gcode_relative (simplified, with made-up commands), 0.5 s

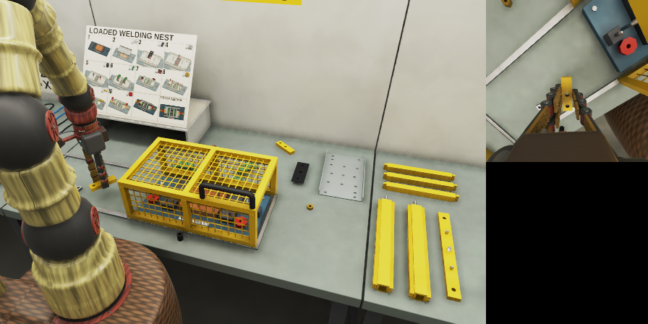R 385 186 885, 0 1 -100, -61 -80 -1, 21. Camera -364 -461 1603, 77 22 -60, 25 -97 -2

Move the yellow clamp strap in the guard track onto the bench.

G91 G1 X-0.4 Y-82.2 Z97.4 A0.0 B0.0 C0.0 S13.0
